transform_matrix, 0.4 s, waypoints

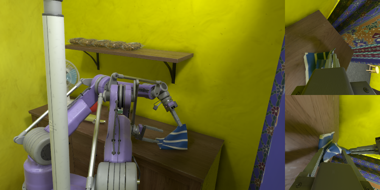R 577 -8 850, 63 -72 -31, 26 -18 95, 61. L 639 -107 928, -10 -63 -77, -61 -57 55, 3. Camera -427 -512 1508, 80 50 -34, 53 -85 2
right matrix: 0.734 0.259 0.628 0.577 0.675 -0.177 -0.716 -0.008 -0.074 0.949 -0.305 0.850; gripper: 0.061
left matrix: 0.788 -0.607 -0.105 0.639 -0.523 -0.569 -0.635 -0.107 0.325 0.555 -0.766 0.928; gripper: 0.003

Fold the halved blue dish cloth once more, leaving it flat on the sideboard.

right matrix: 0.738 0.283 0.613 0.609 0.664 -0.137 -0.735 -0.024 -0.125 0.949 -0.289 0.849; gripper: 0.062
left matrix: 0.788 -0.607 -0.105 0.639 -0.523 -0.569 -0.634 -0.107 0.325 0.554 -0.766 0.928; gripper: 0.004
